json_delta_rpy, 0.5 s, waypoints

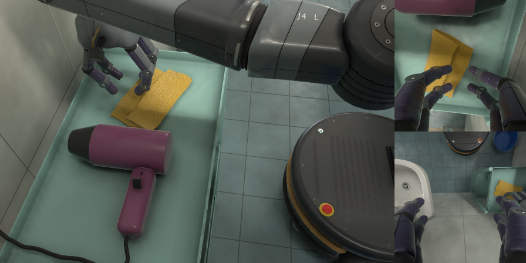R 680 -91 1123, 0 0 -100, 0 100 0, 151, tips 22 -87 176, 22 87 176, -22 87 176, -22 -87 176. L 756 221 847, -7 0 -100, 100 4 -7, 34, tips 22 27 176, 22 -27 176, -22 -27 176, -22 26 176. Camera 538 698 1356, 9 -58 -81, -99 -15 -1

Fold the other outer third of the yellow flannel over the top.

{"right": {"position": {"x": 0.0, "y": -0.1, "z": 0.0}}, "left": {"position": {"x": -0.9, "y": -0.5, "z": 2.2}, "rotation": {"roll": 0.0, "pitch": 0.0, "yaw": -1.5}, "thumb": {"thumb_x": 0.0, "thumb_y": -0.7, "thumb_z": -0.1}, "index": {"index_x": 0.0, "index_y": 0.1, "index_z": 0.1}, "middle": {"middle_x": 0.0, "middle_y": -0.1, "middle_z": -0.1}, "ring": {"ring_x": 0.0, "ring_y": 0.5, "ring_z": -0.1}}}
